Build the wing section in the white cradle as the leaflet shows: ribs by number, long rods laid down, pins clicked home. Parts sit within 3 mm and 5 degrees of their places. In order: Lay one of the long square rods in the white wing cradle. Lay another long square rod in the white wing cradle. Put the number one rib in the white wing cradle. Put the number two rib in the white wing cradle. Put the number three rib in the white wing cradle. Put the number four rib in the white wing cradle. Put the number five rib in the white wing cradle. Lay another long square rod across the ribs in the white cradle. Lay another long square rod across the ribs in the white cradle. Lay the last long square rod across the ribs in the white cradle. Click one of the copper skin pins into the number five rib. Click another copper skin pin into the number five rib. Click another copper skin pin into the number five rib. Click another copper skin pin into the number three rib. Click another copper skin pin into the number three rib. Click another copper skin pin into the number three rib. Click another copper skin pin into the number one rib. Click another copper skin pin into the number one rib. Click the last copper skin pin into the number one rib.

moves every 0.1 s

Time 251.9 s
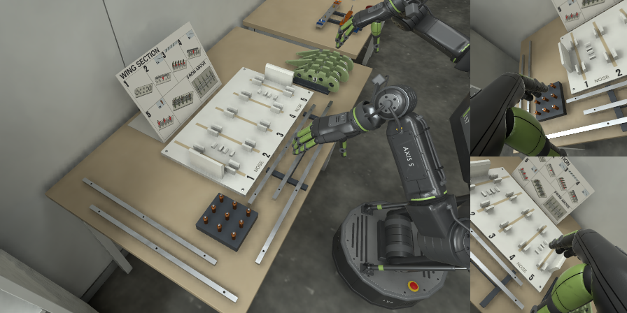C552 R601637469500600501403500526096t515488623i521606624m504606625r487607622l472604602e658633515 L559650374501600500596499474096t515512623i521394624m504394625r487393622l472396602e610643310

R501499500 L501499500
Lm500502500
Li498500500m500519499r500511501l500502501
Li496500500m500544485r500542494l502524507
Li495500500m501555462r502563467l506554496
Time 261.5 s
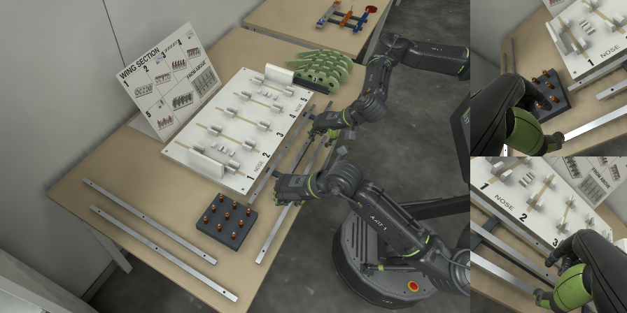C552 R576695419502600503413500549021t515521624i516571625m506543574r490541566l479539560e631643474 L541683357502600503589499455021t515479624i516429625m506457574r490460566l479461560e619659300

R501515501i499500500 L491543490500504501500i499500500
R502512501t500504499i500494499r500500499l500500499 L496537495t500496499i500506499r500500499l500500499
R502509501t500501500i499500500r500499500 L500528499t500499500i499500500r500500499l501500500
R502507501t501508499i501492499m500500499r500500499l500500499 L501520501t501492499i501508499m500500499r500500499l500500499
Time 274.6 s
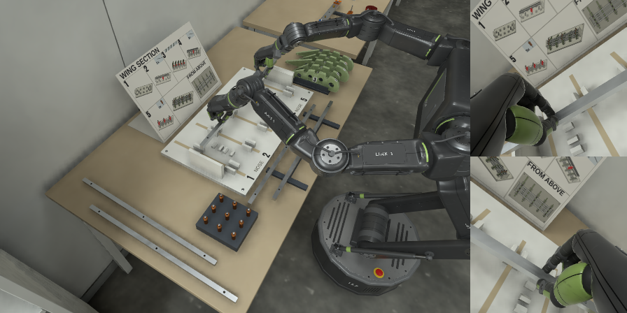C552 R530690504498600501413498549002t516535624i516558626m506545563r490543556l478541551e627643515 L493689439499600500587501451000t516456622i516442624m506455563r490457556l478458551e566657372

hold
hold
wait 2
R502498499 L502497499
L502497498
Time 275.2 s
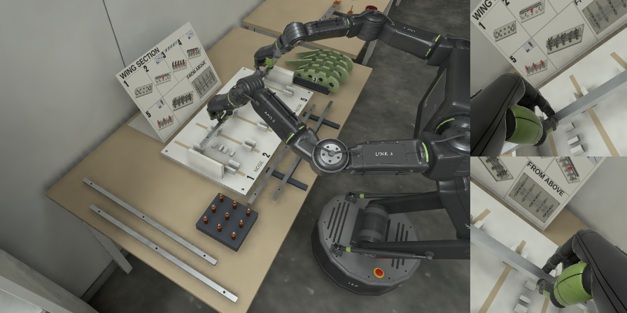C552 R530690504499600501413498549002t516535624i516558626m506545563r490543556l478541551e627643515 L493689439499600500587501451000t516456622i516442624m506455563r490457556l478458551e566657372

R502497499
hold
R502498500
hold
R502505501 L502505500
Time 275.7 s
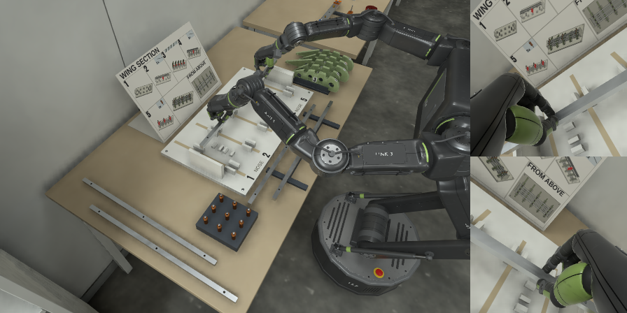C552 R531690504498600501413498549002t516535624i516558626m506545563r490543556l478541551e627643515 L493689439499600500587501451000t516456622i516442624m506455563r490457556l478458551e566657371

R501516502499500500500 L502516501499500501500
R501529502 L501528501
R501540502 L501537501
R501541501500500501500 L501538500
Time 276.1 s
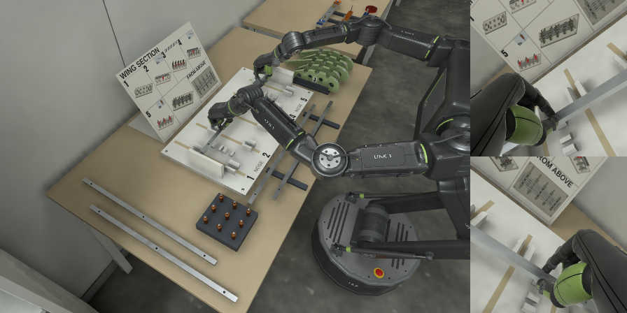C552 R530699504499600500413499549002t516535624i516558626m506545563r490543556l478541551e627650515 L493698440498600499587501451000t517456622i516442624m506455563r490457556l478458551e566662371

R501534500 L501534499
R502524500 L501524499
R502516500 L502515499
R502510500e497505496 L502510499
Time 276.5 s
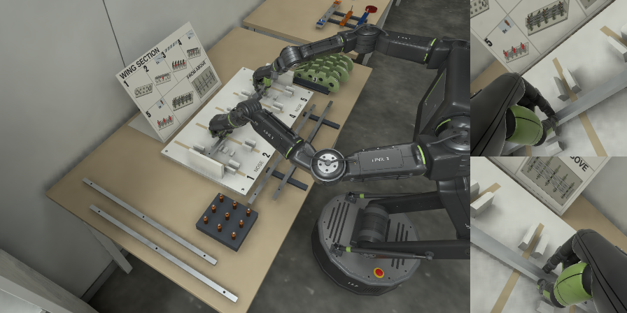C552 R530714505498600500413498549002t516535624i516558626m506545563r490543556l478541551e627656515 L493712440498600500587501451000t517456622i516442624m506455563r490457556l478458551e568668372

R502509500e497503496 L501508499
R502506500 L501507499
Rt501518493i504477490
R503503500 L503504498
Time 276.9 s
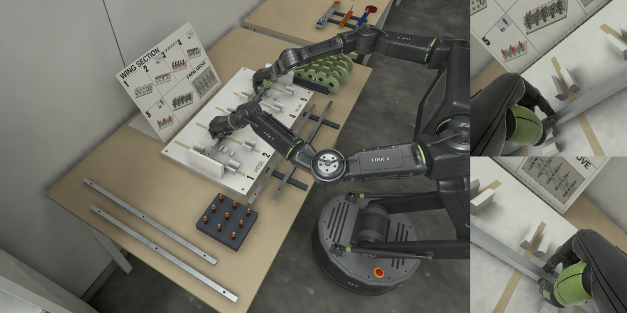C552 R530716505497600500413498549001t516536623i516558626m506545563r490543556l478541551e627657514 L492714440497600500587502451000t516455622i516442624m506455563r490457556l478458551e568668372

hold
Lt501489495i503515494
hold
Lt498504503i499498502m500501512r500503510l501503509
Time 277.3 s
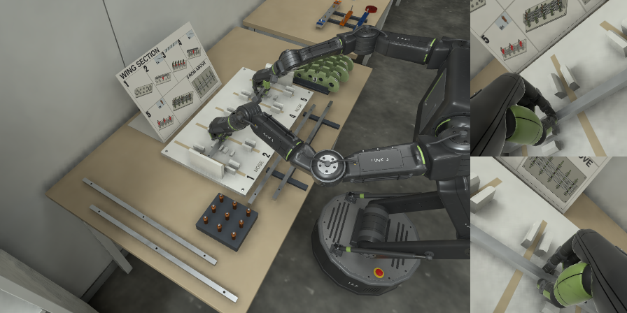C552 R530717505498600500413498549001t516535624i516558626m506545563r490543556l478541551e627657514 L492715439498600500587502451000t516453621i517444624m506455563r490457556l478458551e568669372

Lt499504503
L503501500i499500502
Rt501517494i504478491 Lt500501501m500500502
R502499499t500508497i501489496 Lt500514500i499489500
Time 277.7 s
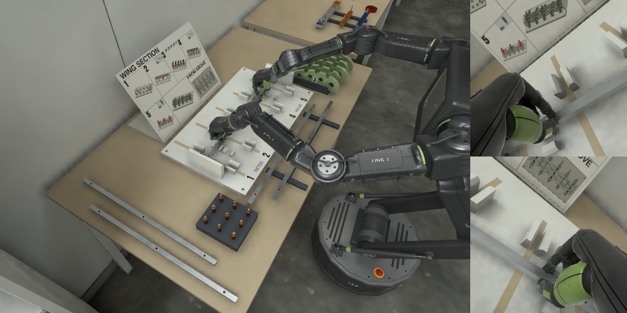C552 R530717505497600500413498549001t515535624i516558626m506545563r490543556l478541551e627657514 L493714440497600500587502451000t515458624i516445625m506456574r490460566l479461560e568669372

Rt500499500i501500500 Li498486500
Rt500498500i500502500 Li498485500
R503498499t500496500i500504500 Li499492500
Rt500494500i499506499m500499503r500498502l500499501 Li500501500
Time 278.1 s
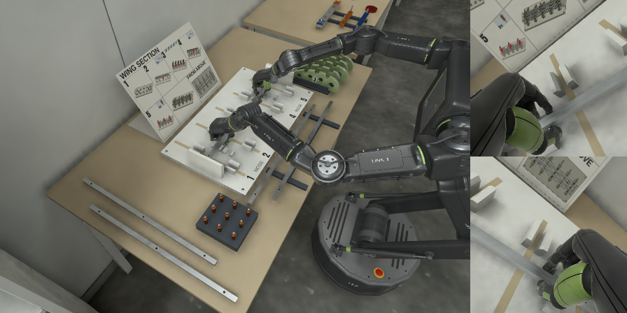C552 R530717505498600500413498549006t515533624i516562626m506545563r490543556l478541551e627657514 L493715439498600499587502451013t515471624i515431625m506457574r490460566l479461560e568669372

Rt500496501i499506499m500500504r500499503l500499503
Ri499503499m500499508r500498507l501497504 Li500503500
Rr500500505l501499505 Li500502500
R501491500i500498500m500501504r500500502 L501491500
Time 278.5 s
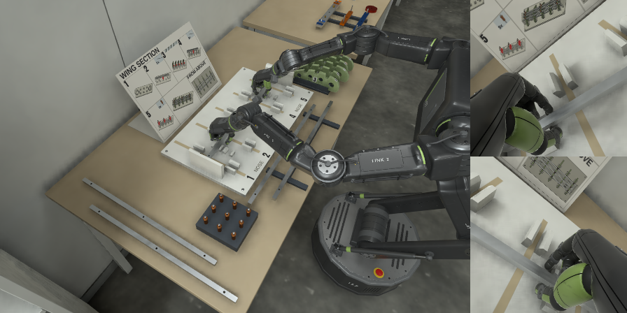C552 R530717505498600500413498549012t515529625i515567625m506543570r490541562l479539555e627657514 L493715439498600499587502451012t515472624i515434625m506457574r490460566l479461560e568669372

R501480500m500500502r500500502l500500502 L501480500
R502465500m500500502r500500502l500500502 L502466500e496483499
R503454499m500499503 L504454499
R510450494m500500502r500500502l501500502 L512451494
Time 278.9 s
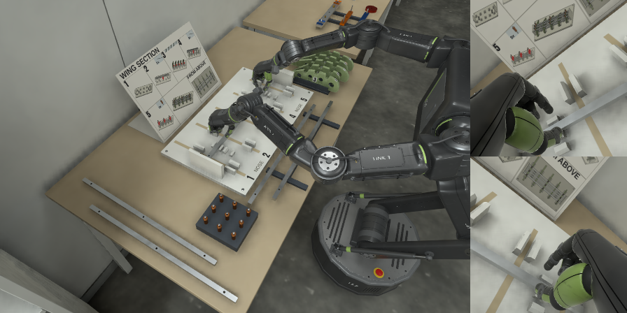C552 R530704505498600500413498549011t515529625i515565625m506543573r490542564l478539558e627651516 L493703439498600500587502451012t515472624i515434625m506457574r490460566l479461560e567663370

R521454487m500500502 L524457488
R534467481r500499501e515480518 L536471480
R543484475500500499500r500499501e518485519 L544485476500501499500
R549495472 L548496473
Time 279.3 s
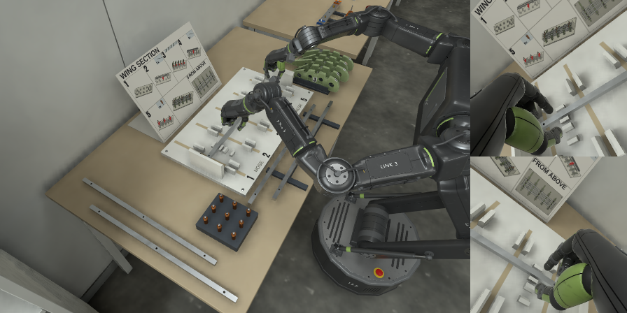C552 R543690497497600500413497549011t515529625i515565625m506543574r490541566l479539559e634642524 L506689432497600500587502451012t515472624i515434625m506457574r490460566l479461560e568661356

R550501471 L550501472
R549499471500501499500 L550499473e513500459
R549501471 L550500474500500498500
R550501471 L550500473
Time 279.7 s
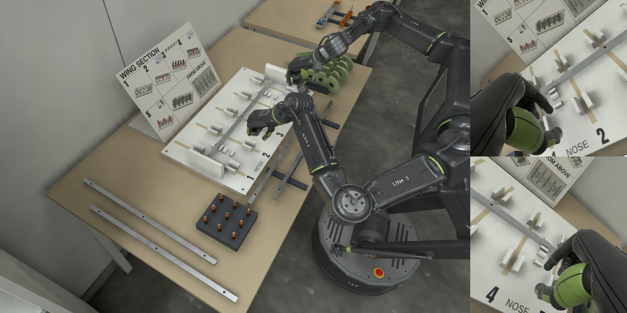C552 R564690485498600501413498550011t515529625i515565625m506543574r490540566l479539559e640642529 L527689420498600500587502451012t515472624i515434625m506457574r490460566l479461560e573662338

R550502471499500498500e506498505 L550501473500501498500
R550503471e502496501 L549503474
R548506472 L548507475
R538516478 L538516480
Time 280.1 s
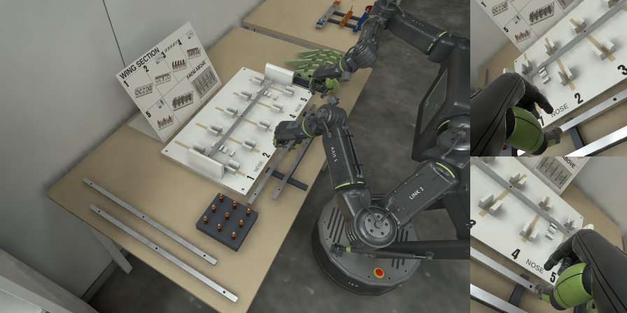C552 R585691473499600500413499550011t515529625i515565625m506543574r490540566l479539559e642641530 L548691409498600500587501450012t515472624i515434625m506457574r490460566l479461560e582661323

R524527486500501499500 L524526487
R512531494 L511529495
R505526498500500499500 L504524499
R502516500 L502515500
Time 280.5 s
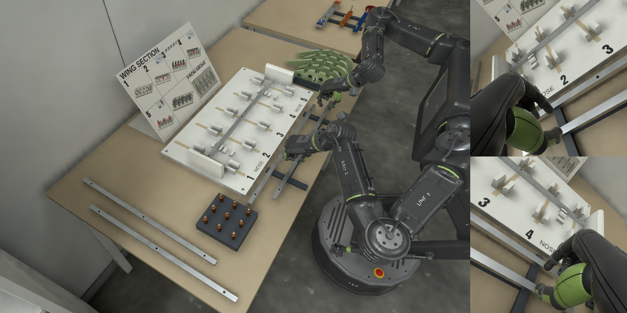C552 R592702470500600500414500550011t515529625i515565625m506543574r490540566l479539559e640648529 L554702406499600500587501450012t515472624i515434625m506457574r490460566l479461560e587663317

hold
R502500500 L502500500
hold
hold
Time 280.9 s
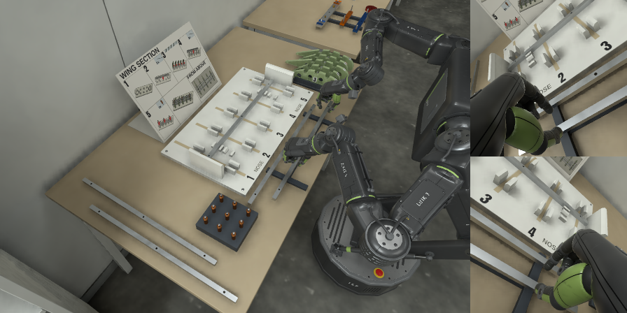C552 R592704469500600500414500550011t515529625i515565625m506543574r490540566l479539559e640649529 L554704405499600500587500450012t515472624i515434625m506457574r490460566l479461560e587663317

hold
hold
R501500501 L501499501
hold
L501499501
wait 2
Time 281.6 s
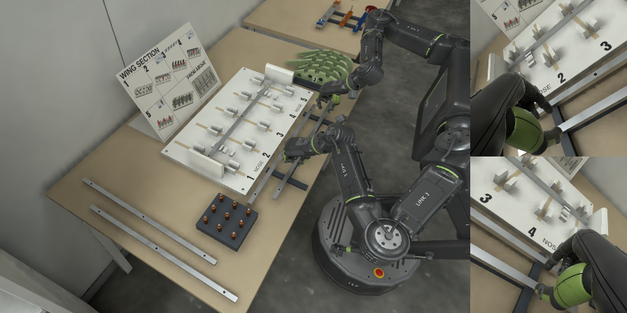C552 R592704470500600500414500550011t515529625i515565625m506543574r490540566l479539559e640649529 L554704406500600500587500450012t515472624i515434625m506457574r490460566l479461560e587663317

R501508500t500502500i500499500 L500508499i500501500
R501518500t500501500 L499518498t500494499i501506499m500500499r500500499l500500499
R502524500e499511498 L499524498t499500500i500501500m499500500r501500500l500499500
R502524500 L500525499500501500500t500493498i501507498m500500499r500500499l500500499
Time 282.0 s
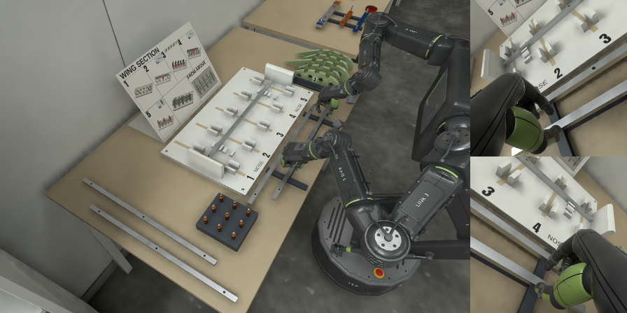C552 R592711469500600500414500550009t515530625i515565625m506543574r490540566l479539559e640653529 L553711405500600500587500450007t515469624i516438625m506457573r490460566l479461559e588665317

R501520501 L501520500t500502501i499498501m500500501r500500501l500500501
R501514500 L501514500500500500500
R501510500 L501510500t500503501e500500500
R501507501 L501507500i500499500
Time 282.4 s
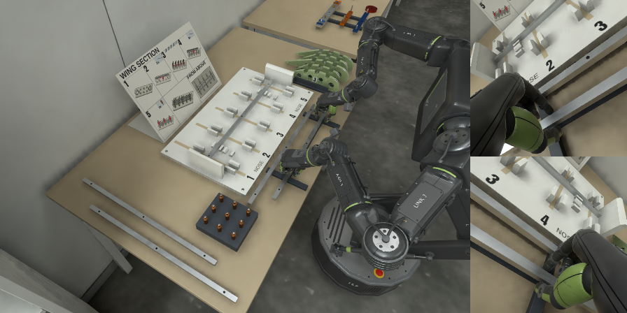C552 R592718469500600500414500550009t515530625i515565625m506543574r490540566l479539559e640657528 L553718405500600500586500450009t515470624i515436626m506457574r490460567l478461560e589667316

R501504501 L501503500
hold
hold
Rt500505500i500495500 Lt500495500i500506500
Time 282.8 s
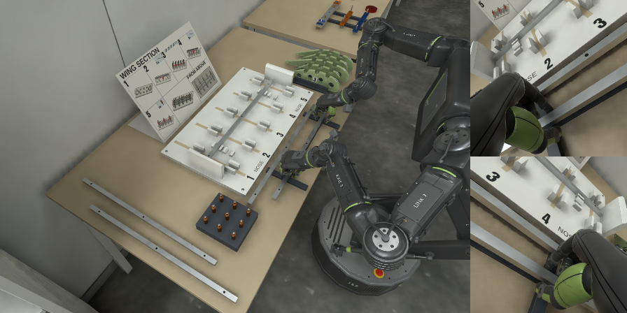C552 R592719469500600500414500550009t515530625i515565625m506543574r490540566l479539559e640658528 L553719405500600500586500450009t515470624i515436626m506457574r490460567l478461560e589667316

hold
Rt500506500i501495500 Li500501499
Rt500506500i500500499 Lt500496500i500498499
Rt500506500i500501500 Lt500496499i501507498r500500499l501500499
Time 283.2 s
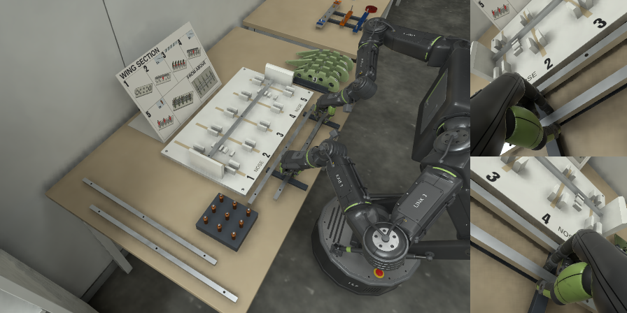C552 R592719469500600500414500550003t515534625i516561625m506543575r490540566l479539559e640657528 L553719405500600500586500450003t515465624i515438625m506457574r490460567l478461560e589667316

Rt500508497i501491498m500500499r500500499 Lt501489496i502516496m500500497r500500497l501500497
Rt502515494i503483495m500500497r500500497l500500498 Lt502482493i504523493
Rt502520491i504476491 Lt502480492i504521492m500500497r500500497l501500497
Ri504479491m500500497r500500497l501500497 Lt502479492m500500497r500500497l501500497
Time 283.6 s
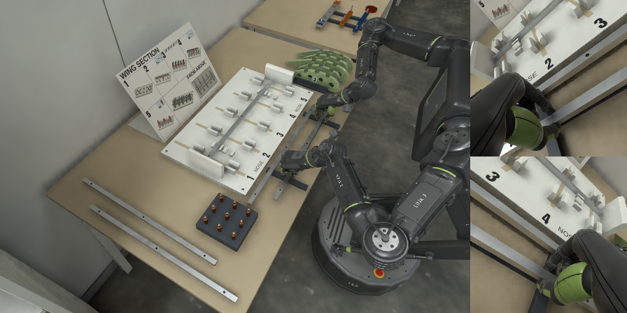C552 R592719470500600500414500550000t515536624i516559625m506544572r490540563l479539558e640658528 L553719405500600500587500450001t516465624i518442626m506457571r490460563l479461557e589667316

Rt502521492i504479491m500500497r500500497 Lm500500497r500500497
R502498500m500500497l501501497 L502498501i501520491m500500497r500500497l500500498
R501492499m500500497r500500497 L502492501m500500497r500500497l500500498
R500483499 L502483502
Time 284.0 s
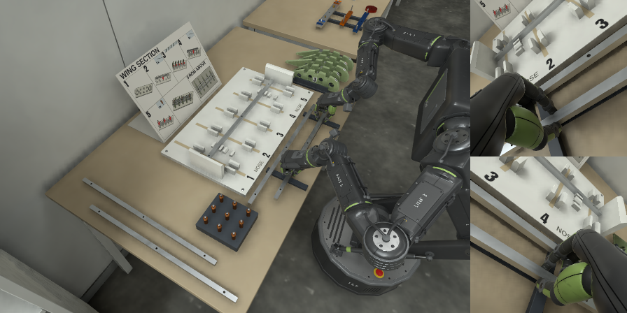C552 R592718470500600500414500551000t516536624i519559626m506544568r490540560l479540554e640657529 L553718404500600500587500450001t517465624i521442626m506457567r490460559l479461554e589667316

R500471499i500479491m500500497r500501497l500500498 L502472502t501479492i499520491m500500497r500499497l500499498
R501462498e499478502 L503463502
R500453499t503521491m500500497r500501498l500500498e499471502 L502454502i497520491m500500497
R497449501 L499449504t500479492i494521490m500499498r499499499l500499499
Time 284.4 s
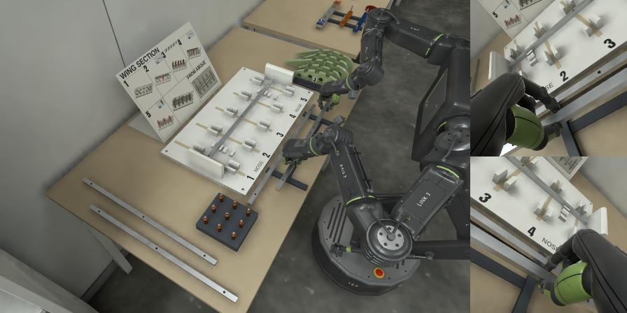C552 R592702470500600500414500551000t515536624i516559625m507544565r490541558l479540552e640649529 L553702404500600500587500450001t519466624i526443626m506456564r491459557l479460552e588662316

R488458506m500501498r499501498l500501499 L491458509
R480470511 L481470514
R479484513 L479485514t504478492i499520491m500499499r500498499l500499499
R483492511t504521492m500501499r500501499l500501499 L483493511
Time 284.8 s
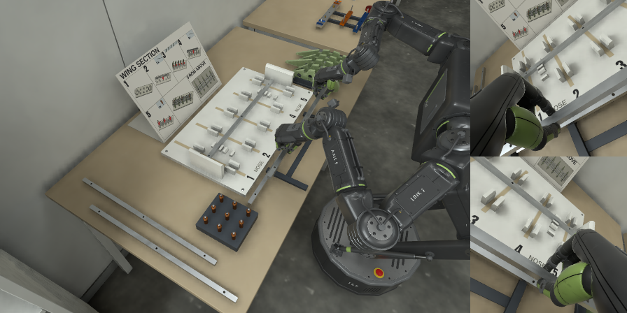C552 R584692474500600500414500550001t515536624i516559625m507545564r490542556l478541551e641642530 L545692410500600500586500450002t514466624i516443625m506455563r490458556l478458551e582661323

R491497506 L491497506t507479492
Li503519493
hold
hold
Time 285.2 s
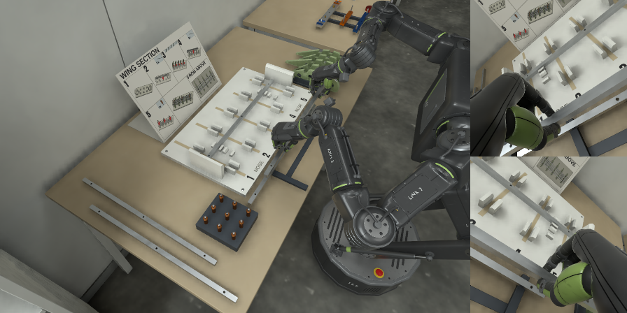C552 R582691475500600500414500550001t516536624i516559625m507546563r490543556l478542551e641642530 L543692410500600500586500449002t515466624i516443626m506455562r490457556l478458551e581662325

R493499506 L492498505
R482499512e500498500 L482498511
R472499518499500500500e499499499 L471498518
R465499522e497499497 L464498522
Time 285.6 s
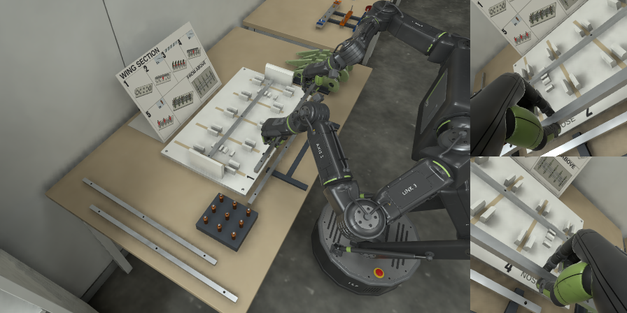C552 R575691479500600500414500550001t516536624i516559625m507546563r490543556l478542551e641642530 L536691415500600500586500449002t515466624i516443626m506455562r490457556l478458551e577663330

R461499524 L460498524e484500532
R460497525 L459497524
R460496525 L458495524
R461499524 L460499523
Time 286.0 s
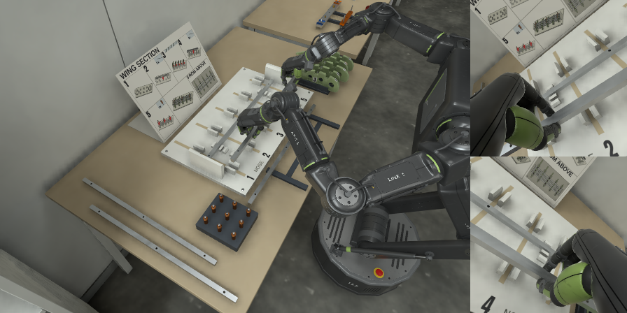C552 R554692490501600500413501550002t516536624i516559625m507546563r490543556l478542551e637642527 L515691426501600500586499449002t516466624i516443626m506455562r490457556l478458551e570662345

R466498521 L465497520
R472497518 L471497516
R479497514 L478497512
R485498510500501501500 L485498508
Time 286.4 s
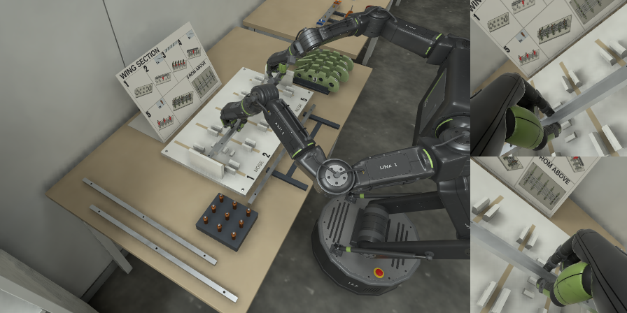C552 R543692497500600500413501550002t516536624i516559625m507546563r490543556l478542551e633644522 L504691433501600500586499449002t516466624i516443626m506455562r490457556l478458551e567661358

R493498505 L493497504
hold
L501498499
hold
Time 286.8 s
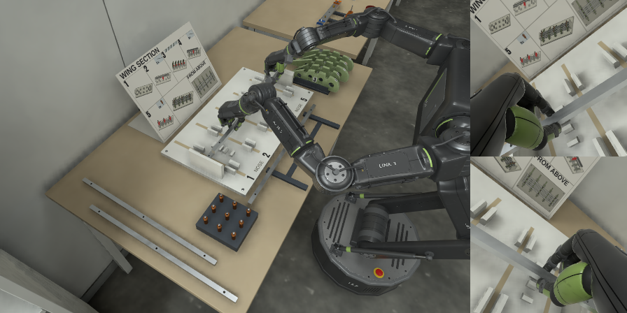C552 R541691498500600500414500551002t516536624i516559625m507546563r490543556l478542551e632644521 L502691434500600500586500449002t516466624i516443626m506455562r490457556l478458551e567661360

R502500501 L501500500t505479492i504519492
R501510502500500501500 L501510501500500501500
R501523502e499511500 L501522502
R501535501500500501500e500516499 L502533502500500501500i500521490
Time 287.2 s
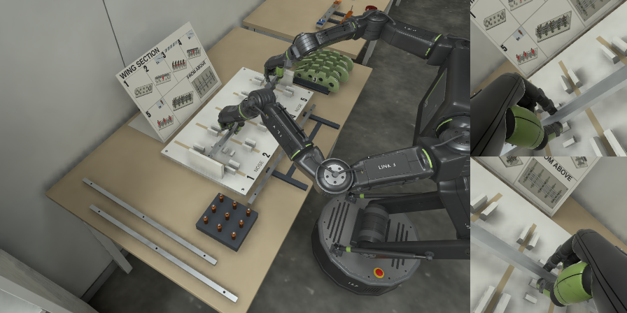C552 R541697498499600500414500551001t516536624i516559625m507546563r490543556l478542551e632646522 L502696434499600500586500449002t519466624i521443626m506455562r490457556l478458551e567663360

R500540500e498520497 L502539501
R501537500e497520496 L502537500
R502531500e499517497 L501530499t504480493i503519492
R502520501 L501519500
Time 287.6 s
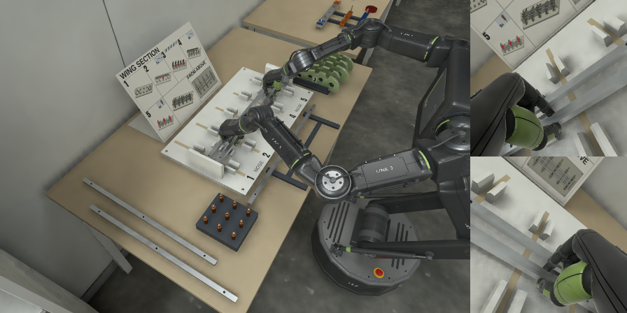C552 R541714498499600500414499551002t516536624i516559625m507546563r490543556l478542551e632654521 L502713434499600500586501449002t516466624i516443625m506455562r490457556l478458551e569670359

R502513501 L501512500
R502509501 L501508499t505478492
R502507500 L501507499
R501504501t502521492 L501504499
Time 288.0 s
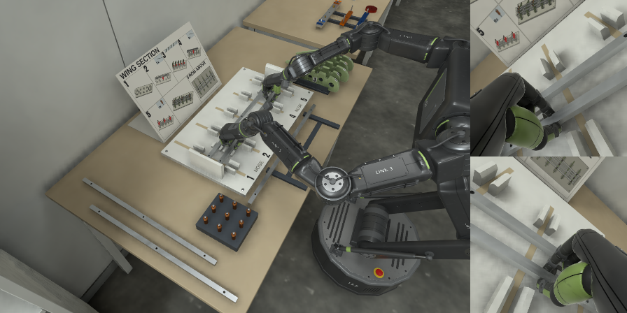C552 R541718498498600500414499551002t516535624i516558625m507546563r490543556l478542551e632657520 L502717434499600500586501449002t516466624i516443625m506455562r490457556l478458551e570672360

R501501501
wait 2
Rt501511497i502489497 Lt502489497i502510497
Rt500501500i500500501 Lt500499500i500500501
Rt500498500i500502500 Lt500502500i500498500
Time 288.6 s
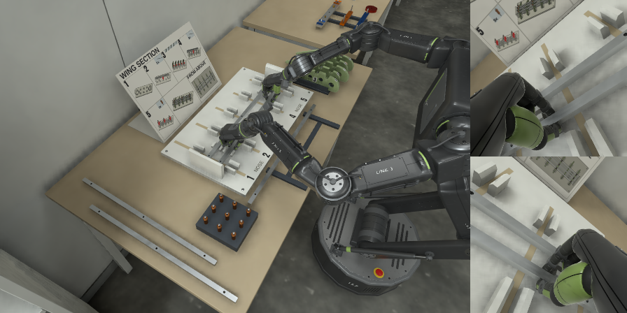C552 R540718498498600500414499551004t516534625i516559626m507545563r490543556l478542551e632657520 L502717434499600500586501449004t516466625i516441627m506455562r490457556l478458551e570673360

Rt500496499i499504499 Lt500504500i499496499
Rt500495499i499506499m500500502r500499502l500499501 Lt500506500i499494499m500500502r500501502l500501501
Rt499494500i498507500m500498507r500498506l501498505 Lt499505500i499494499m500503504r500503503l501502505
Ri499506500m500499504r500499504l500499504 Lt499502500i499497500m500501505r500502506l500501504
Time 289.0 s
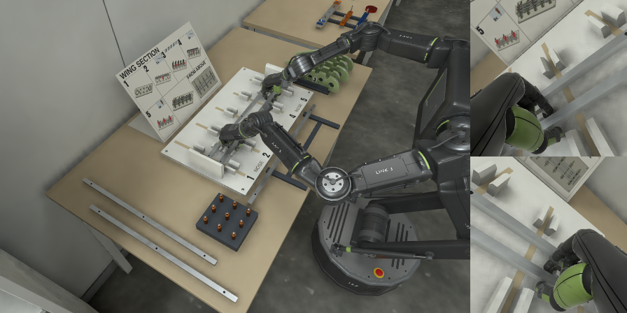C552 R540718498498600500414499551009t516530624i515565625m507544567r490541559l478540554e632657520 L502717434499600500586501449012t516472625i515435625m507457565r490459558l478460553e570672360

Rt499495501i499505500m500499506r500499503l501498504 Li500499500m500502505r500501504l501502504
R502494500i499503500m500500505r500499505l500499504 L502493501m500500507l500501504
R502483499t499502500i500498500m499500506r500499505l501499504 L502481501i500501500r500500502l501501504
R502467499t501512497i502489498m500500501r500500502l500501501 L501467500m500499504r500500502e495484500
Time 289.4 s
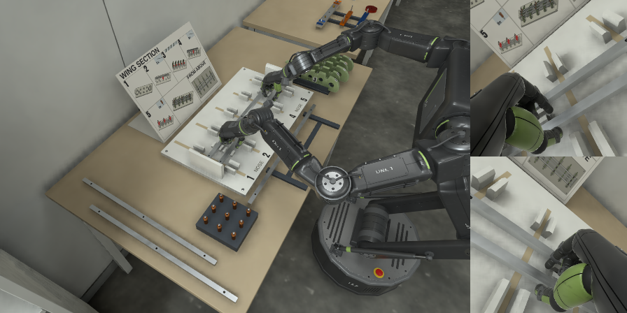C552 R540715498499600500414499551014t515527624i515568625m507544572r490540564l478539558e632656521 L502714434499600500586501449012t515472625i515434625m507457572r490460562l478461558e570671360

R502454499t501520494i503481495m500500497r500501497l501501498 L501455500r500500502e494479501
R502449499t500500501i500500501m500500501r500500501l500500501 L502451500m500499502r500500502l500500501e494478503
R501453500t499490503r500500502l500500502 L502454500r500500502
R501463500i498510503m500500502r500500502l500500502 L501463500r500500502
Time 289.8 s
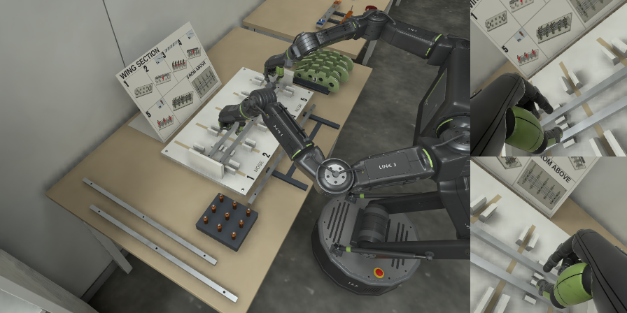C552 R541694498498600500414499551006t515532624i516563625m506544574r490540565l478539559e632646522 L502694434498600500586501449012t515472625i515435625m507456574r490460565l479461560e567662359

R501472500m500500501r500500501e499484498 L501472501
R501482500r500500501 L501482501
R501491500
hold
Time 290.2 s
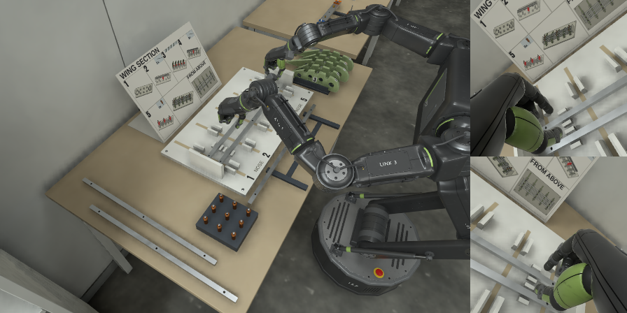C552 R541688498499600500414499551011t515528625i515565626m506544574r490540566l479539559e632641521 L502688434499600500586501449012t515472625i515435625m507456574r490460566l479461560e566659361

L502499500
hold
Rt500499500i500502500m500500501
R502499500t500490502i500511502m499501511
Rt500477502i502521502m498509532
Rt500466499i505527501m497536546
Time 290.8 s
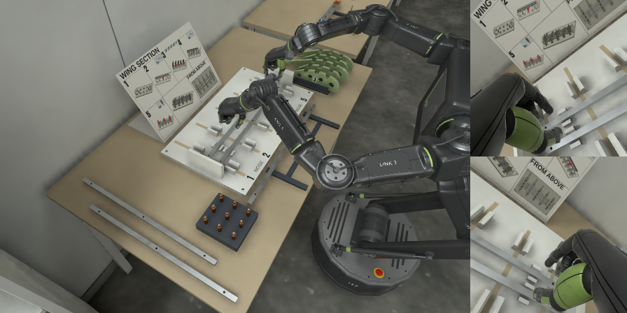C552 R541688498499600500414499551027t515518626i515576627m506544589r490540566l479539559e632641522 L502688434499600500586501449012t515472625i515435625m507456574r490460566l479461560e566659361

Rt501473498i505527498m500554537
Rt500481496i506520496m502547517
Ri505511497m503526503
Rm501514500
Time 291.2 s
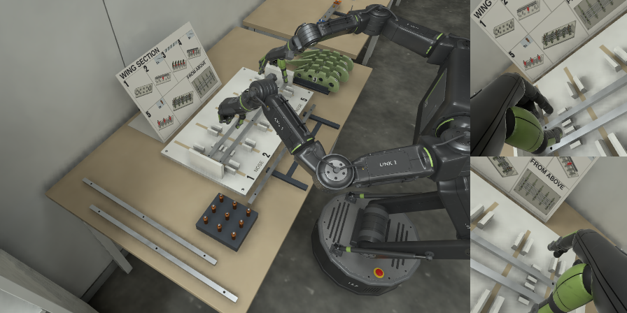C552 R541688498499600500414499551096t515489623i522603625m506599626r490540566l479539559e632641522 L502688434499600500586501449012t515472625i515435625m507456574r490460566l479461560e566659361

hold
Rt500499500
hold
R505499503500497500500t500517501i500489501m500489499 L502498497
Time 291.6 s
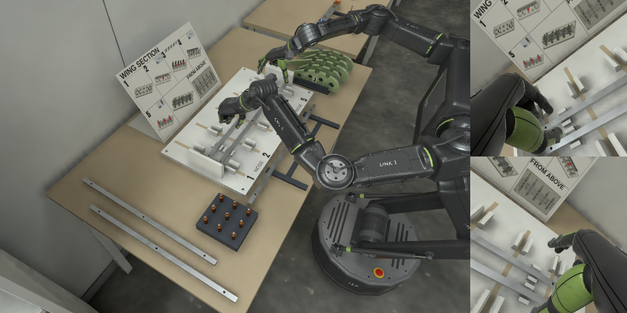C552 R541688498499600500414499551096t515487623i524606624m506607626r490540566l479539559e632641522 L502688434499600500586501449012t515472625i515435625m507456574r490460566l479461560e566659361

R513499509500491500500t500517501i500488501m500488499 L503497492
R520500515500487501500i500487500m500489499 L504496486500499500500
R525500519500484501500t500512500i500489500m500487500 L506495481
R527500520500482500500t500514500i500488500m500487500 L507495477500499500500
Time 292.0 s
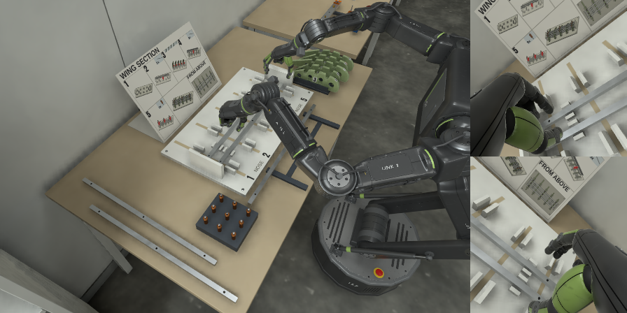C552 R548688504498600500406498535070t515506624i524590625m506592625r490540566l479539559e641643530 L503687429499600500587501450012t515472625i515435625m507456574r490460566l479461560e567659355

R527500520499482500500t500514500i500487500m500488500 L507494472
R527500520499482500500t500511500i500488500m500488500 L507494468500499500500
R527500521500482501500t500509500i500488500m500488500 L507493467
R527500521500481501500t500508500i500488500m500489500 L507493467500499499500
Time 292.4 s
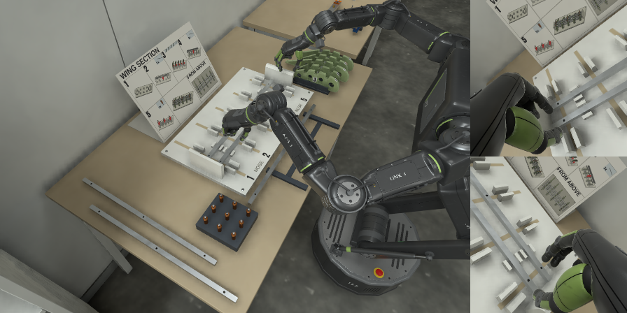C552 R559689513497600500400497509038t515521624i524574625m506575625r490540566l479539559e656646540 L506685416498600500587502451012t515472625i515435625m507456574r490460566l479461560e570659344

R526500520499481500500t500498500i500499500m500499500e529502513 L507493467500499499500
R526500520499482500500t501506498i499497499m500497499r500500499 L508494467500499499500
R526500520500482500500t500503500i500497500m500496500r499500500 L508493467500498500500
R527501520500482500500t500503500m500496500r500500501 L508494467
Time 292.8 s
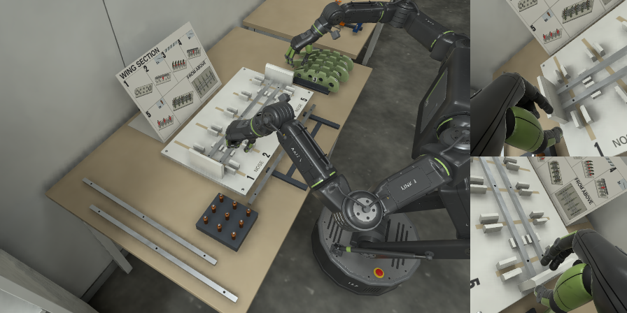C552 R569689522497600498402497482027t515527623i523568625m506569624r490540566l479539559e668647545 L509682402499600500588501453012t515472625i515435625m507456574r490460566l479461560e575658332

R527500520500481501500t500501501m500497501r500500501 L507493466
R527500520500481501500t500504499i499497499m500498499r500500499 L507493467500499499500
R527500520500481500500t500501500i500499500m500498500r500500499 L507493467
R527500520500482500500t500505499i499497499m500498499 L507493467500499500500
